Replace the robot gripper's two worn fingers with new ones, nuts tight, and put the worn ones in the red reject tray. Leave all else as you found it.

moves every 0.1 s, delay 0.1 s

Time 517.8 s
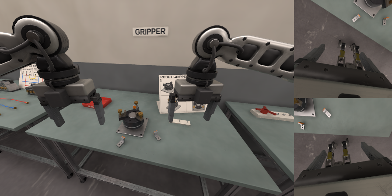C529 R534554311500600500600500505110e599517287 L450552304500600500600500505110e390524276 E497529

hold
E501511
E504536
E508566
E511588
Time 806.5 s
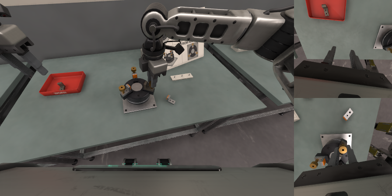C555 R504577324501600500542500409024e574524308 L407556316500600500600500499045e372524256 E500555

R500500500500485500500
R500500500500484500500
R500500500500484500500
R500500500500485500500
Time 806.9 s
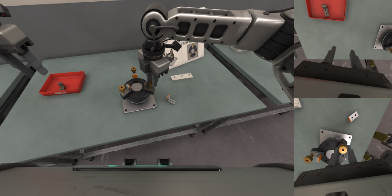C555 R504577324501600500562500422024e574524308 L407556316500600500600500499045e372524256 E500555

R500500500500488500500
hold
hold
hold
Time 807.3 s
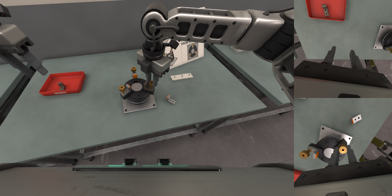C555 R504577324501600500572500431024e574524308 L407556316500600500600500499045e372524256 E500555

R500500500499492500500
R500500500499478500500
R500500500500469500500
R500500500500466500500
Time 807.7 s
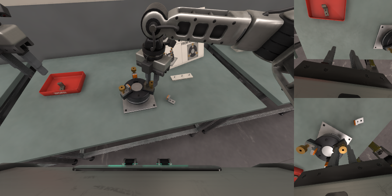C555 R504577324500600500585500447024e574524308 L407556316500600500600500499045e372524256 E500555

R500500500500465500500
R500500500500465500500
R500500500500465500500
R500500500499465500500
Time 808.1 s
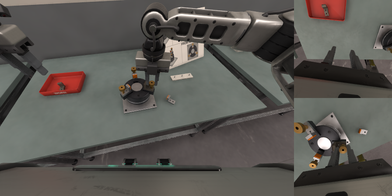C555 R504577324500600500600500503024e574525308 L407556316500600500600500499045e372524256 E500555

R500500499499465500500
R500500499500465500500
R500500499500464500500
R500500500500464500500
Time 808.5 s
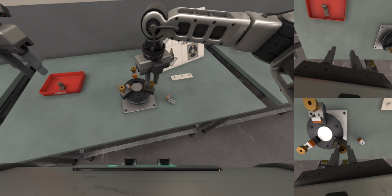C555 R504577324500600500588500547024e574525308 L407556315500600500600500499045e372524256 E500555

R500500500500473500500
R500500500500487500500
hold
hold
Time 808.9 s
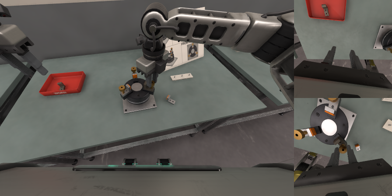C555 R504577324501600500569500572024e574526308 L407556316500600500600500499045e372524256 E500555

hold
hold
R500499500
hold
R500498500
hold
R500500500
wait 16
R500500500500500500514
hold
hold
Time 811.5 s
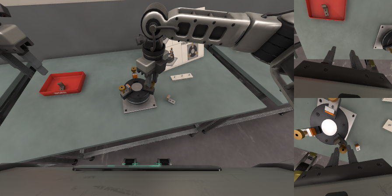C555 R504577324501600500569500572038e574526308 L407556316500600500600500499045e372524256 E500555

hold
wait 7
R500500500500505500500
R500500500500517500500
R500500500500527500500
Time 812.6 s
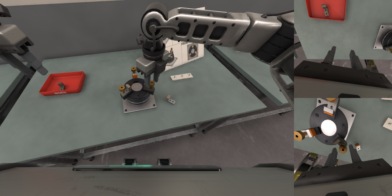C555 R504577324501600500574500568038e574526308 L407556316500600500600500499045e372524256 E500555

R500500500500530500500
R500500500500531500500
R500500500500531500500
R500500500500531500500
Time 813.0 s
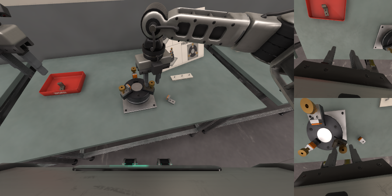C555 R504577324501600500596500529038e574526308 L407556316500600500600500499045e372524256 E500555

R500500500500531500500
R500500500500531500500
R500500499500531500500
R500500499500531500500
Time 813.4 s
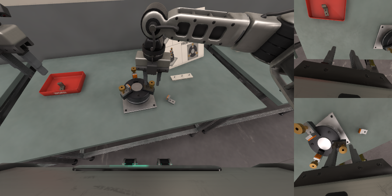C555 R504577324501600500599499483038e574526308 L407556316500600500600500499045e372524256 E500555

R500500500500531500500
R500500500500531500500
R500500500500531500500
R500500500500531500500
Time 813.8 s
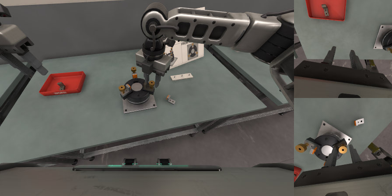C555 R504577324500600499580499441038e574526308 L407556316500600500600500499045e372524256 E500555

R500500500500531500500
R500500500500531499500
R500500500500531499500
R500500500501531500500
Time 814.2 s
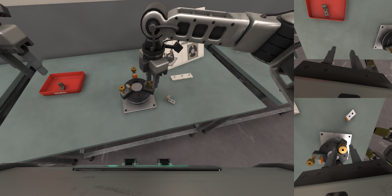C555 R504577324501600499545499411038e574526308 L407556316500600500600500499045e372524256 E500555

R500500500501531500500
R500500500500532500500
R500500500500532500500
R500500500500531500500
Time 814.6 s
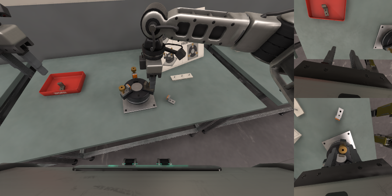C555 R504577324501600499500499400038e574525308 L407556316500600500600500499045e372524256 E500555

R501500500500531500500
R500500500500531500500
R500500500500531500500
R499500500500531500500
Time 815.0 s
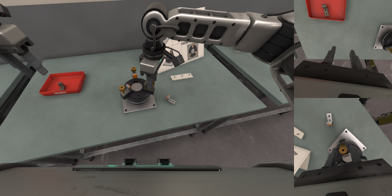C555 R504577324500600499455500411038e574526308 L407556316500600500600500499045e372524256 E500555

R500500500500526500500
R500500499500514500500
hold
R500500500
